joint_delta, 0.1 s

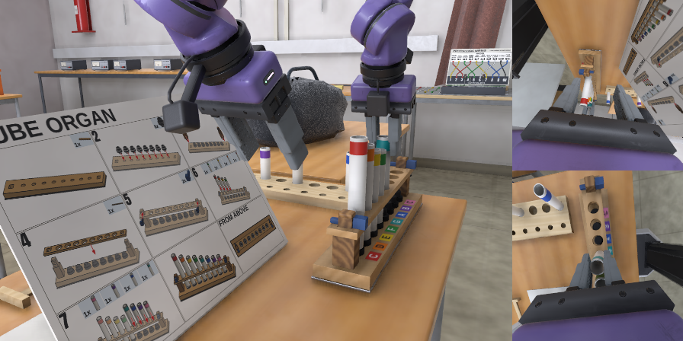R joints 113 25 49 126 65 85 154, 347 -141 162, 3 -30 -95, -99 -10 0, 24. L joints 111 76 53 126 -47 -62 -46, 380 180 216, -7 -57 -82, 99 -11 0, 62. Torso joints 814. Base. Camera 117 603 330, 54 -80 -27, -83 -55 -2

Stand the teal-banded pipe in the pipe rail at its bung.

R487496494494489492508476 L500500500500500500500500 B500500500
